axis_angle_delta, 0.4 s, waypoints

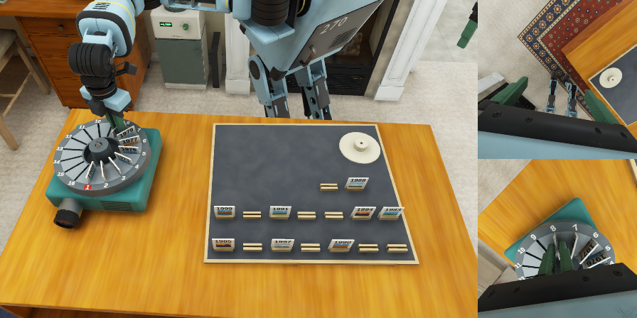R 33 -712 126, 0 1 -100, 87 49 0, 10. L 407 145 284, 0 0 -100, 0 -100 0, 110. Base. Camera 736 -804 818, -50 34 -80, 56 83 0

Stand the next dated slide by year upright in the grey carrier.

right position: 0.6 0.4 4.0; gripper: 1.0
base: 0.0 0.0 0.0
